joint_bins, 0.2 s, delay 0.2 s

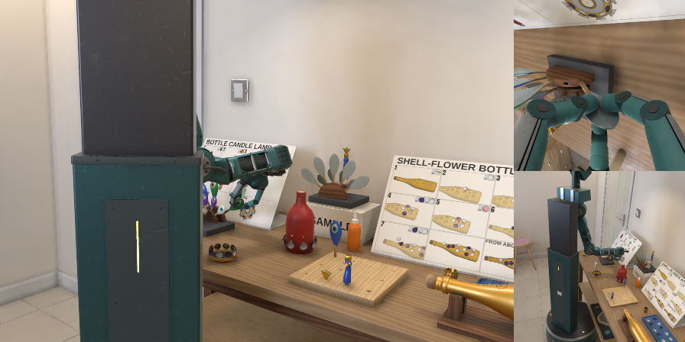R joints 61 10 88 69 -92 116, 395 -201 94, 34 42 -85, -87 -20 -45, 7, tips 0 -11 150, 9 5 150, -12 7 152. Torso joints 693. Base. Camera -1009 -168 424, 99 -6 -16, -6 -100 2

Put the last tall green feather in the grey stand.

126 127 127 128 131 127 0 128 128 128 128 128 128 128 128 128 128 128 128 128
